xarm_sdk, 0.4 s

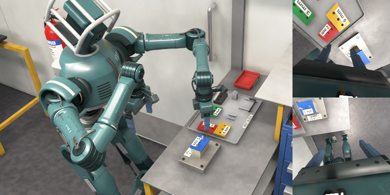R 329 -127 258, 0 0 -100, 0 -100 0, 110. L 474 110 105, 0 0 -100, 56 -83 0, 62. Base. Camera 936 -938 1117, -46 65 -60, 86 49 -12
right.set_servo_cartesian([328.6, -126.9, 258.0, -179.9, 0.0, 0.0])
right.set_gripper_position(850)
left.set_servo_cartesian([473.5, 110.1, 105.1, 179.9, 0.0, 34.2])
left.set_gripper_position(478)
base.move(0.0, 0.0, 0.0)

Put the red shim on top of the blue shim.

right.set_servo_cartesian([328.6, -127.0, 258.0, -179.9, 0.0, 0.0])
left.set_servo_cartesian([465.3, 166.1, 69.9, 180.2, 0.0, 4.3])
base.move(-0.1, 0.1, 0.0)
